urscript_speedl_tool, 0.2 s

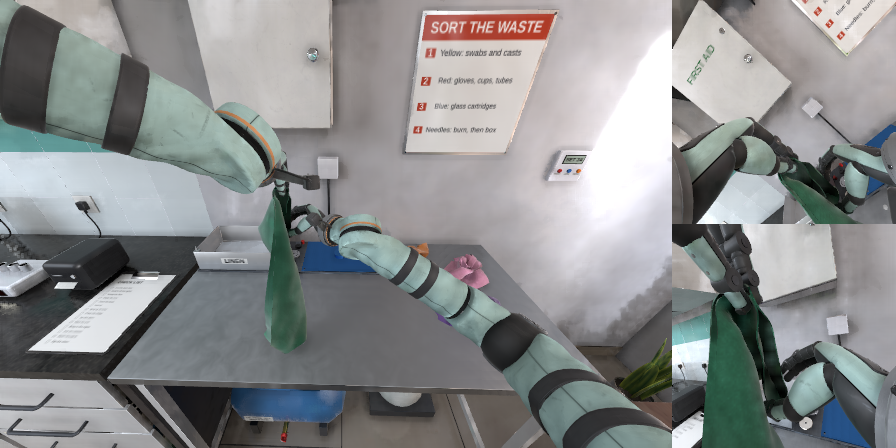R -115 262 453, -89 44 14, 3 -26 97, 37, tips 13 14 105, 18 64 105, 3 64 105. L -105 159 415, -3 88 48, 6 48 -88, 0, tips 11 -35 105, 19 -42 106, 3 -46 104. Base. Head 2 27. Camera 599, 0 50 87, 100 0 0

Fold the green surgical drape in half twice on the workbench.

speedl(in_tool([0.000, 0.000, 0.000, 0.00, 0.00, 0.00]), a=5) # right
rq_move(136) # right
set_thumb([0.000, 0.000, 0.000]) # right
set_index([0.000, 0.000, 0.000]) # right
set_middle([0.000, 0.000, 0.000]) # right
speedl(in_tool([0.000, 0.000, 0.000, 0.00, 0.00, 0.00]), a=5) # left
rq_move(255) # left
set_thumb([0.000, 0.000, 0.000]) # left
set_index([0.000, 0.000, 0.000]) # left
set_middle([0.000, 0.000, 0.000]) # left
set_base([0.000, 0.000, 0.00])
set_head([0.00, 0.00])
